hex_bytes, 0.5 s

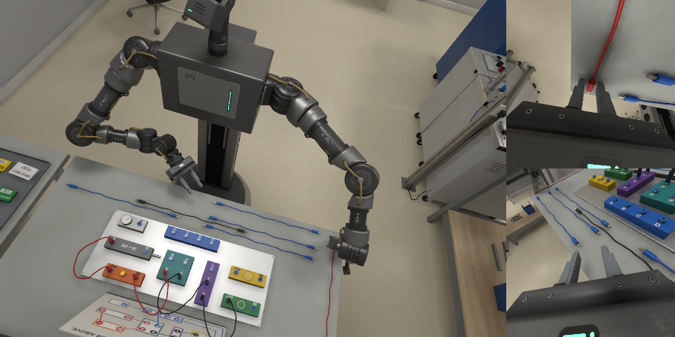R -64 1095 597, 63 50 -59, -69 0 -73, 39. L 530 1150 420, 11 89 44, -97 0 24, 22. Base. Camera 1986, 13 83 54, 99 -16 0

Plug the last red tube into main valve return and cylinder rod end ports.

800800800800800800A627EB8097DC800800800FFF800800800
